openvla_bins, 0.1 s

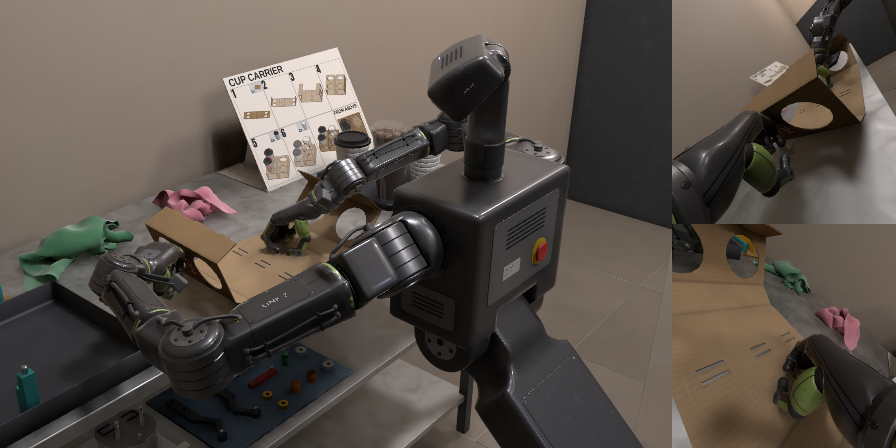R -114 69 1781, -17 95 27, -96 -23 19, 3, tips 18 34 105, 18 60 108, 7 43 74, -10 40 66, -22 39 60. L -302 113 1571, 13 57 81, -22 82 -53, 3, tips 17 -34 106, 18 -60 108, 6 -43 74, -10 -40 66, -21 -39 60. Base. Camera 842, 0 -90 -44

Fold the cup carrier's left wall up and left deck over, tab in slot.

128 128 128 128 128 128 26 127 128 127 128 128 128 128 128 128 128 128 128 128 128 128 128 128 128 128 128 128 9 128 128 128 128 128 128 128 128 128 128 128 128 128 128 128 128 128 128
